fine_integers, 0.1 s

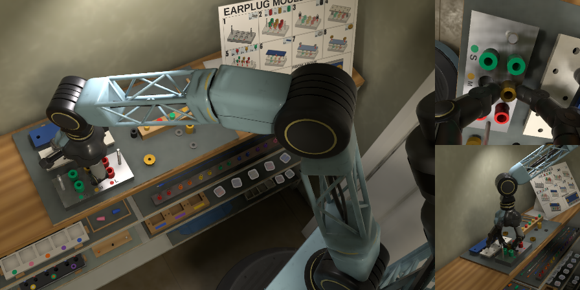R 678 245 58, 3 0 -100, 99 -11 3, 16, tips 0 -20 175, 30 94 176, 0 19 177, -30 97 176. Camera 187 508 1108, 25 -44 -86, -74 -66 12
67809,24490,5819,23272,20779,266,1618,0,-2010,17528,3034,9438,17626,0,1938,17742,-3034,9722,17573

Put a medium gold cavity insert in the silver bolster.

67809,24486,5853,23275,20776,276,157,0,-1485,17338,3034,9490,17645,0,1031,17436,-3034,9686,17591
